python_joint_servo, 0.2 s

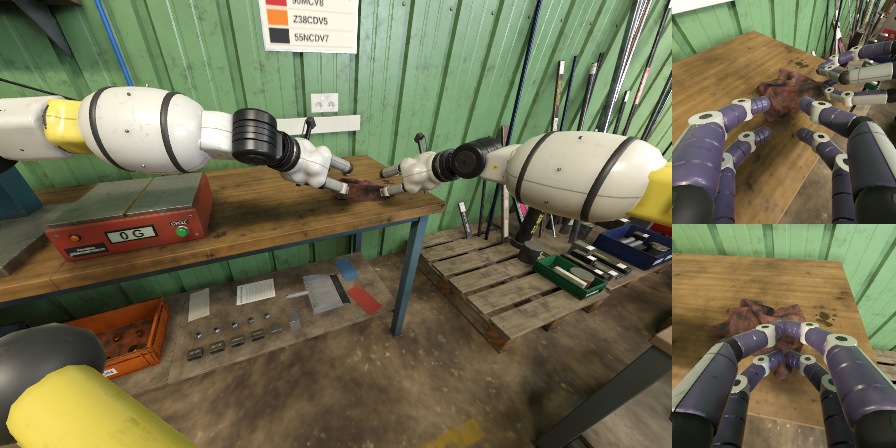R joints 107 10 -104 68 -77 25 -85, 995 191 929, 52 70 -49, 80 -60 0, 0, tips 29 -7 235, 29 11 236, -29 12 236, -29 -12 236. L joints 133 56 -118 122 -122 56 -18, 831 342 978, 84 -10 -53, -12 -99 0, 46, tips 29 36 235, 29 -36 234, -29 -36 234, -29 36 234. Torso joints 375. Camera 169 36 1259, 78 34 -53, 40 -91 0
right.servo_j([1.874, 0.176, -1.808, 1.184, -1.338, 0.445, -1.479])
right.gripper.move(0.000)
right.move_thumb(0.029, -0.007, 0.235)
right.move_index(0.029, 0.011, 0.236)
right.move_middle(-0.029, 0.012, 0.236)
right.move_ring(-0.029, -0.012, 0.236)
left.servo_j([2.322, 0.983, -2.058, 2.126, -2.136, 0.973, -0.306])
left.gripper.move(0.046)
left.move_thumb(0.029, 0.036, 0.235)
left.move_index(0.029, -0.036, 0.234)
left.move_middle(-0.029, -0.036, 0.234)
left.move_ring(-0.029, 0.036, 0.234)
torso.move(0.375)

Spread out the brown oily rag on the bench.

right.servo_j([1.785, 0.210, -1.670, 1.117, -1.222, 0.542, -1.766])
right.move_thumb(0.029, 0.020, 0.221)
right.move_index(0.029, -0.029, 0.213)
right.move_middle(-0.029, -0.026, 0.214)
right.move_ring(-0.029, 0.028, 0.214)
left.servo_j([2.270, 0.894, -2.046, 2.115, -2.235, 1.006, -0.174])
left.move_thumb(0.029, 0.035, 0.234)
left.move_index(0.029, -0.036, 0.235)
left.move_middle(-0.029, -0.036, 0.235)
left.move_ring(-0.029, 0.036, 0.235)
